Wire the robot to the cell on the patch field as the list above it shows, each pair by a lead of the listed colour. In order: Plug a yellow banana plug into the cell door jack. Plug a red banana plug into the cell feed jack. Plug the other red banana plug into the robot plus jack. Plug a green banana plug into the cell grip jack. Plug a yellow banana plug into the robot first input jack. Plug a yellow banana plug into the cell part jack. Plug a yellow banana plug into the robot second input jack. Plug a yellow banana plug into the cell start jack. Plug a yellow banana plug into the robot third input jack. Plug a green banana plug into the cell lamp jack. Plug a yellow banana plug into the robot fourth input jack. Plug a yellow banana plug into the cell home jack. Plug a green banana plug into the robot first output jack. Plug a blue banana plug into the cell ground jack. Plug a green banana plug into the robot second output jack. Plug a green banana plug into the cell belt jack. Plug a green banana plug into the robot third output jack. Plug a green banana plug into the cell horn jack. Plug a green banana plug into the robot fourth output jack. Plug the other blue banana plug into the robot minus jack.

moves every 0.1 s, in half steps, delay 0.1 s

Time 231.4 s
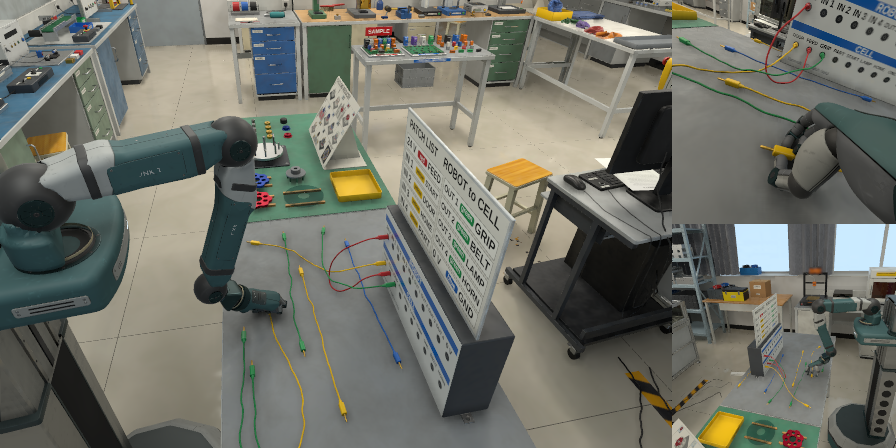C536 R454727455497592539600500507004t517533607i518560608m506543574e449595442

Rt501505497i501493497m500500497
Rm500500497
Rm500500497
R498502498506506499500t500503499i501496499m500500497
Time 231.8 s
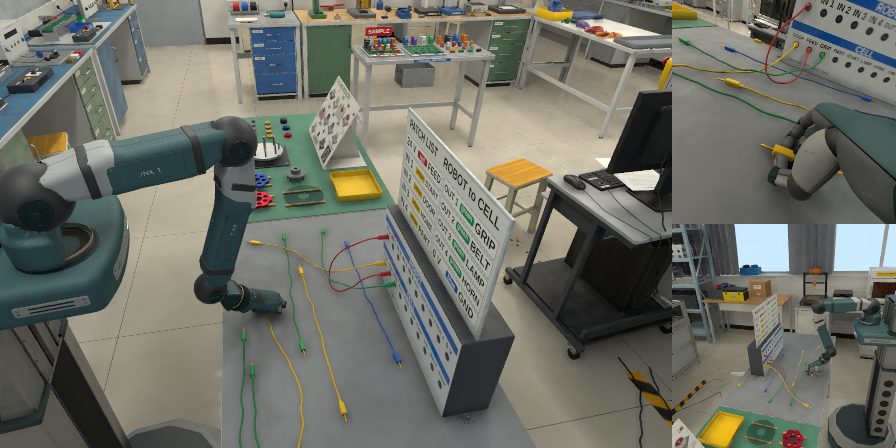C536 R454727455497592539600500507002t518534605i518558607m506543571e449595442

R498504498518516499500t500501499i501497499m500500497
R496504497533526499500t500501500i500498499m500500497
R496504497543532498500t499500500
R496504497543530498500t500499500i500499499m500501500
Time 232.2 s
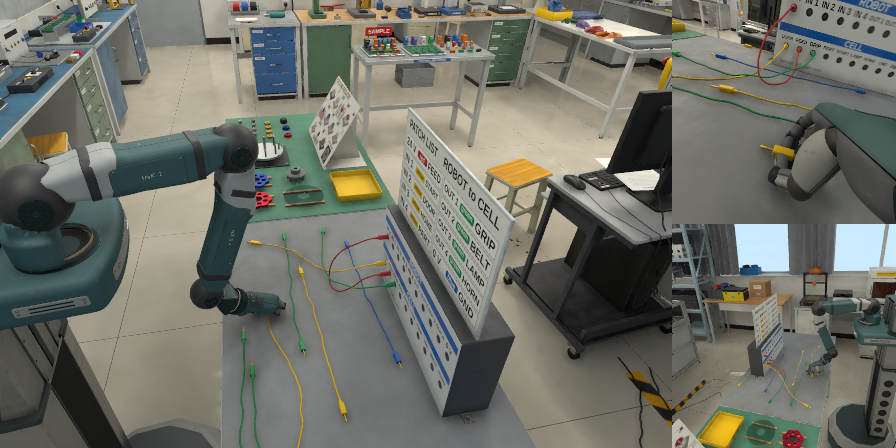C536 R454727455504585552600499495002t518534606i519558608m506544567e449603442

R498504498535522497500i500499500m500500502
R500504500523514497500m500500503
Rm500500503
Rm500500503
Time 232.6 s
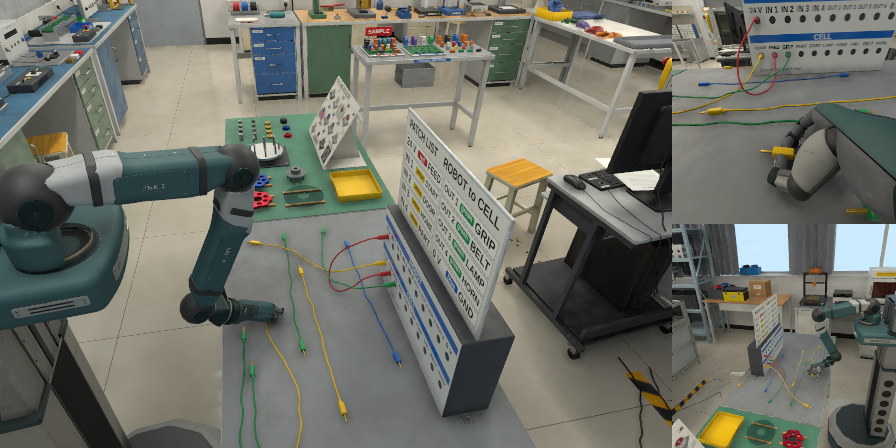C536 R454727455514572568598500480003t518533606i518558607m506543568e449610441

hold
Rm500500503
Rt500503499i501497499
Rt500506498i501494497m500501500
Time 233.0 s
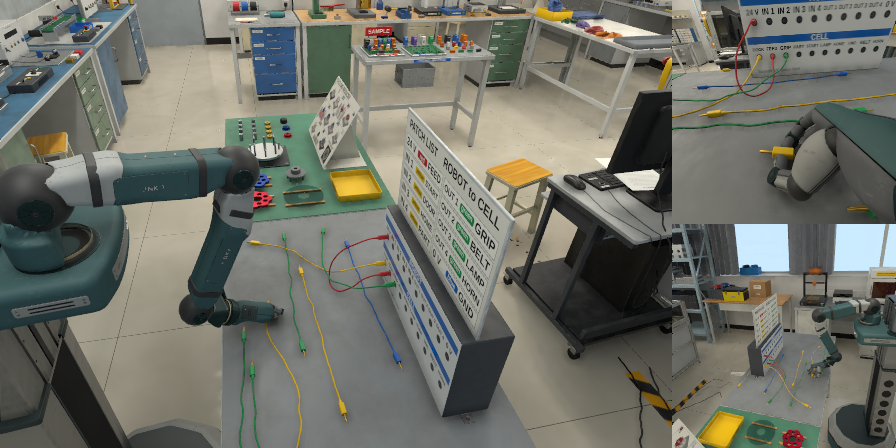C536 R454727455514572568598500480003t518533606i518558607m507543570e449610441

Rt501510496i502490495m500501498
Rt501510495m500500497
Rt501510495i502489495m500500497
R500504500m500500497
